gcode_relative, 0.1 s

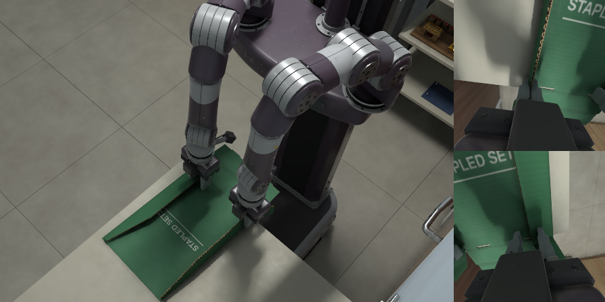R 392 -53 892, 0 -1 -100, -9 -100 1, 34. L 402 118 893, 0 0 -100, -9 -100 0, 7. Base. Camera 964 441 2192, -44 -32 -84, -65 76 5

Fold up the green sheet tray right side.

T1 G91 G1 X0.0 Y0.0 Z0.0 A0.0 B0.0 C0.0 S33.5
T2 G91 G1 X0.0 Y0.0 Z0.0 A0.0 B0.0 C0.0 S4.4
